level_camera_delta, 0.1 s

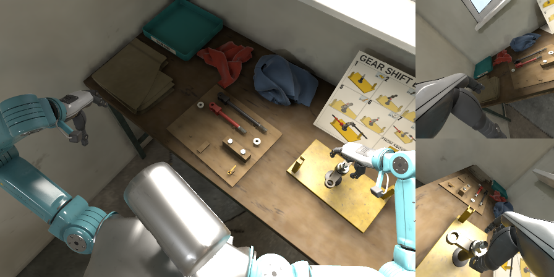R 367 879 340, 0 100 0, -57 0 82, 42, tips 15 11 125, 15 93 125, 7 44 74. L -335 669 396, 0 100 0, -24 0 -97, 96, tips 15 12 123, 21 -106 124, 4 -106 125. Base. Camera 1830, -5 89 45, 100 5 0

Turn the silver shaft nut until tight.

R500500500500448500492t500507500i501494501m500500500 L500500500 B500500500
